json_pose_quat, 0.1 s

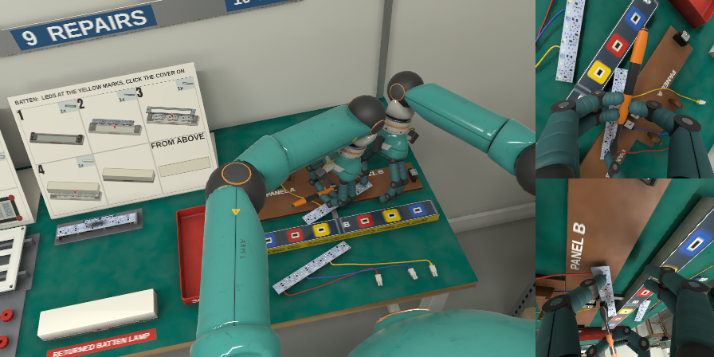R 567 -94 40, -27 29 -92, -88 -45 12, 53, tips 0 -34 145, 12 35 146, -12 35 146. L 548 32 76, 3 35 -94, 84 50 22, 6, tips 0 13 130, 12 -9 130, -12 -13 129. Base. Camera -82 176 910, 65 -3 -76, -17 -98 -10
{"right": {"position": [0.567, -0.094, 0.040], "rotation": [0.051, -0.829, 0.522, 0.196], "gripper": 0.053, "thumb": [0.000, -0.034, 0.145], "index": [0.012, 0.035, 0.146], "middle": [-0.012, 0.035, 0.146]}, "left": {"position": [0.548, 0.032, 0.076], "rotation": [0.071, -0.471, -0.864, -0.164], "gripper": 0.006, "thumb": [0.000, 0.013, 0.130], "index": [0.012, -0.009, 0.130], "middle": [-0.012, -0.013, 0.129]}, "base": [0.000, 0.000, 0.000]}

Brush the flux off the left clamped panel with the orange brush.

{"right": {"position": [0.566, -0.095, 0.036], "rotation": [0.045, -0.828, 0.522, 0.199], "gripper": 0.057, "thumb": [0.000, -0.038, 0.146], "index": [0.012, 0.036, 0.146], "middle": [-0.012, 0.036, 0.146]}, "left": {"position": [0.548, 0.019, 0.061], "rotation": [0.062, -0.472, -0.860, -0.182], "gripper": 0.000, "thumb": [0.000, 0.002, 0.125], "index": [0.012, 0.005, 0.121], "middle": [-0.012, -0.006, 0.124]}}
